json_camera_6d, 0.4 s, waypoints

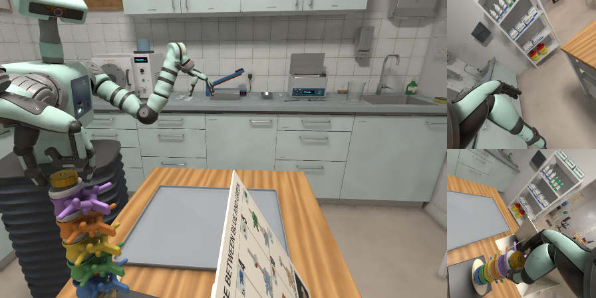R -203 36 324, 1 93 37, 97 -11 23, 24, tips 13 14 105, 12 65 105, 5 37 62. L -100 -247 1146, 1 93 37, -98 8 -17, 81, tips 13 10 103, 18 -89 104, 3 -90 105. Base. Camera 1305, -1 -93 -37
{"right": {"position": [-0.203, 0.036, 0.324], "rotation": [-0.255, -0.355, 0.899, 0.967, -0.105, 0.233], "gripper": 0.024, "thumb": [0.013, 0.014, 0.105], "index": [0.012, 0.065, 0.105], "middle": [0.005, 0.037, 0.062]}, "left": {"position": [-0.100, -0.247, 1.146], "rotation": [0.189, 0.366, -0.911, -0.982, 0.077, -0.172], "gripper": 0.081, "thumb": [0.013, 0.010, 0.103], "index": [0.018, -0.089, 0.104], "middle": [0.003, -0.090, 0.105]}, "base": [0.000, 0.000, 0.000]}

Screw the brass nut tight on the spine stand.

{"right": {"position": [-0.204, 0.033, 0.323], "rotation": [-0.255, -0.355, 0.899, 0.967, -0.106, 0.232], "gripper": 0.024, "thumb": [0.012, 0.014, 0.105], "index": [0.012, 0.065, 0.105], "middle": [0.005, 0.037, 0.062]}, "left": {"position": [-0.100, -0.247, 1.146], "rotation": [0.189, 0.366, -0.911, -0.982, 0.077, -0.172], "gripper": 0.081, "thumb": [0.013, 0.010, 0.103], "index": [0.018, -0.089, 0.104], "middle": [0.003, -0.090, 0.105]}, "base": [0.000, 0.000, 0.000]}
